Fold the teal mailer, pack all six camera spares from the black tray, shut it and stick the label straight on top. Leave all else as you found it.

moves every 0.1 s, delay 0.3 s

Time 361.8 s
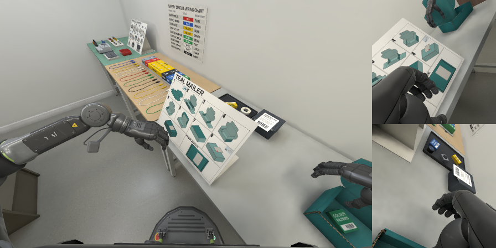C548 R612605283503600504456498590078t515500625i521594625m504593626r488594622l473593608e614599200 L472603313527596499404527500038t515480624i521427625m504427625r488427621l472425609e375572272

R484500547505500500500l499503499
R485500548505500499500t500498500i500502500m500502500r500502500l499505498
R486500549506500500500
R486499550506500500500t500497500i500503500m500503500r500503500l499503498
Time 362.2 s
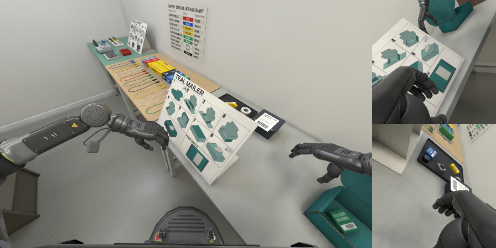C548 R604604298504600507455495589083t515498625i521596625m504596626r488597622l473594607e620596208 L472603313527596499404527500038t515480624i521427625m504427625r488427621l472425609e375572272

R486499549506500500500
R486499549506500500500
R485499548505500501500
R484499546505500501500e511473538
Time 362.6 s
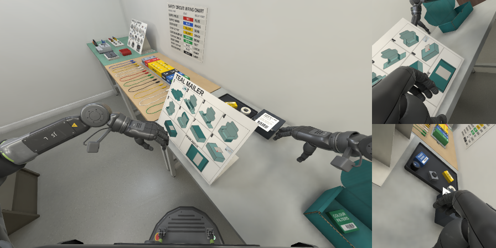C548 R598605320504599514454489588090t515495625i521600625m504599626r488600622l472597606e630587225 L472603313527596499404527500038t515480624i521427625m504427625r488427621l472425609e375572272

R483499542e503488538
R482499540504500500500e493511540
R478499539
R473500539502500501500
